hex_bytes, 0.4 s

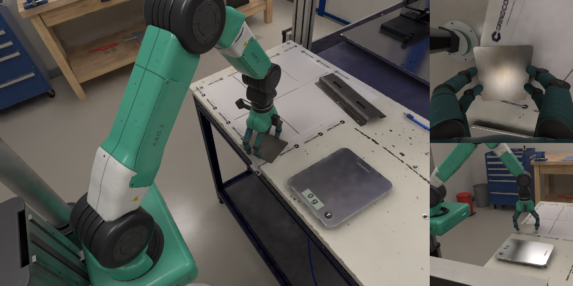R 58 678 602, 0 100 0, 64 0 77, 85, tips 18 -50 147, 18 51 147, -18 51 147, -18 -44 146. Camera 694, -10 73 67, 99 13 0

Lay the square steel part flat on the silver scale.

8008008008008008007F08008368018007A97F98007AD7FA8008407F7
